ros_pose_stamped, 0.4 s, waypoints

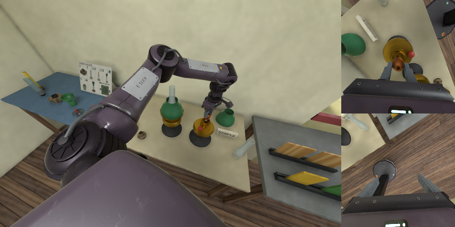R 352 -330 518, 0 0 -100, 0 -100 0, 110. L 605 211 272, 0 0 -100, -98 21 0, 32. Base. Head 44 48. Camera 110 54 797, 48 47 -74, 69 -72 0
right_pose: {position: {x: 0.3523, y: -0.3303, z: 0.5181}, orientation: {x: -1.000, y: 0.000, z: 0.001, w: 0.000}}
right_gripper: {position: 0.1100}
left_pose: {position: {x: 0.6050, y: 0.2110, z: 0.2721}, orientation: {x: 0.628, y: -0.779, z: -0.001, w: 0.003}}
left_gripper: {position: 0.0325}
base: {forward: 0.0000, left: 0.0000, turn_left: 0.000}
head: {pan: 0.765, tilt: 0.835}

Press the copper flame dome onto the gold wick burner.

right_pose: {position: {x: 0.3526, y: -0.3304, z: 0.5179}, orientation: {x: -1.000, y: 0.000, z: 0.000, w: 0.000}}
left_pose: {position: {x: 0.6044, y: 0.2106, z: 0.2662}, orientation: {x: 0.628, y: -0.779, z: 0.000, w: 0.002}}
left_gripper: {position: 0.0222}
base: {forward: -0.0001, left: 0.0001, turn_left: 0.000}
